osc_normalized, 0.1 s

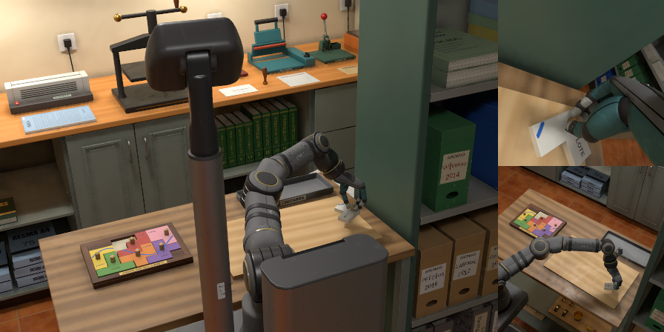R 450 -430 939, 0 0 -100, -54 -84 0, 7, tips 13 29 104, 17 48 105, 3 49 105. Base. Camera -919 430 1851, 84 -33 -44, -39 -92 -5

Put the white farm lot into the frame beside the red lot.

[0.031, 0.085, 0.000, 0.007, 0.009, 0.104, 1.00, 0.000, 0.000, 0.000, 0.000, 0.000, 0.000, 0.000, 0.000, 0.000, 0.000, 0.000, 0.000]
